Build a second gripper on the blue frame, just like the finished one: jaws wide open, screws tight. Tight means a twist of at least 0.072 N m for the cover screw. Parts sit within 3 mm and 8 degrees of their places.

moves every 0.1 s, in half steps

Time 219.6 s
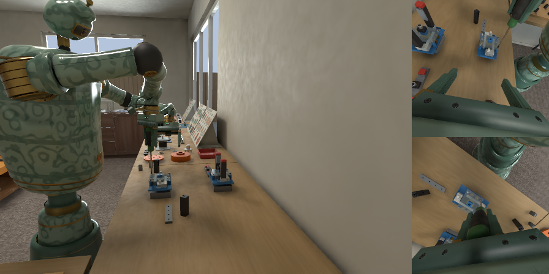C512 R446565499497600495423500564029e460485434 L457576543508571430401500489100e388523609

R499500499500590500500
R499500499500584500500
R499500499499554501500
R497500500499522501500
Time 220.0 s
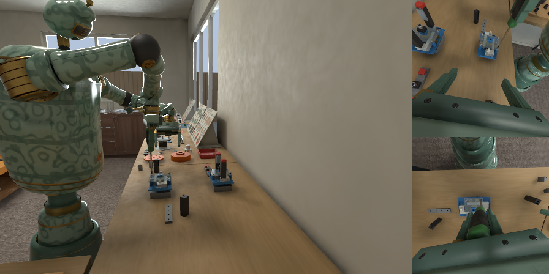C512 R447565499495600498467500594029e459479434 L457576543508571430401500489100e388523609

hold
hold
R499498499500490503500
R497496497500478503500
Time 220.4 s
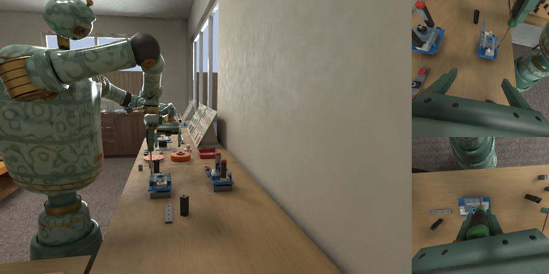C512 R446565499495600498466501594029e459479435 L457576543508571430401500489100e388523609

R497486497500482500500
R497478497500490500500
R500480497499474501500
R500488497499450501500
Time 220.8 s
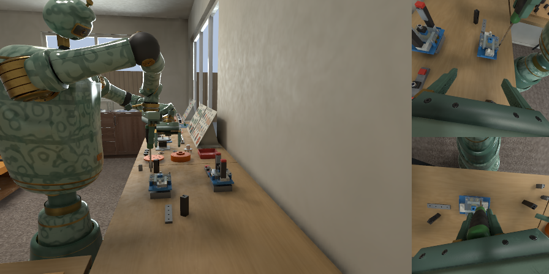C512 R446562498495600497452500588029e459479434 L457576543508571430401500489100e388523609

R501494496500426500500
R501496493500410500500
R501494490500400500500
R503494489500396500500
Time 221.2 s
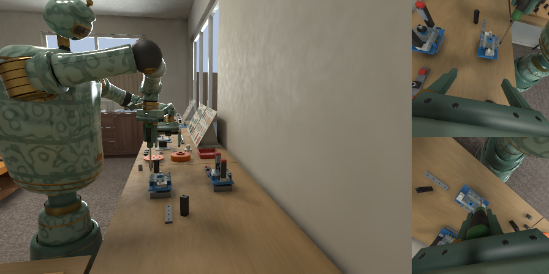C512 R446561497497600494409500542029e461485432 L457576543508571430401500489100e388523609

R504498487500394500500
R504500487500394500500
R503498489500396500500
R503496489500396500500e507546482
